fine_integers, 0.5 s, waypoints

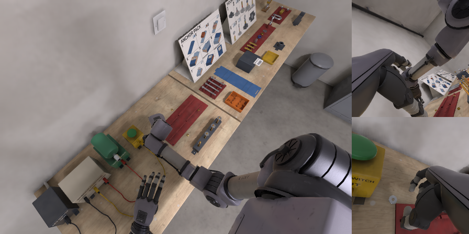R 501 -250 861, -1 -1 -100, 88 -48 -1, 20, tips 16 22 108, 23 71 109, 5 43 74, -11 40 66, -27 37 59. L 275 -42 994, 31 -85 -43, -15 40 -90, 96, tips 15 12 123, 26 -105 124, 5 -106 125, -16 -106 122, -40 -102 103. Base. Head -52 63. Camera 199 -49 1669, 28 -36 -89, -78 -62 0
50070,-24953,86107,-27017,-16015,197,2014,1595,2198,10835,2307,7078,10945,500,4347,7428,-1133,4024,6568,-2699,3731,5916,27539,-4153,99421,-4406,24647,-15641,9600,1503,1200,12308,2592,-10544,12443,500,-10620,12530,-1612,-10634,12168,-3972,-10203,10318,0,0,0,-9002,10988

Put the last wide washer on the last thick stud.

52090,-24077,80721,-26927,-16122,-74,2049,1610,2234,10834,2323,7081,10941,500,4347,7438,-1137,4024,6576,-2730,3743,5883,27515,-4166,99413,-4399,24654,-15657,9600,1500,1194,12310,2592,-10540,12445,500,-10616,12531,-1611,-10633,12168,-3972,-10201,10319,-2,-7,-1,-8998,10988
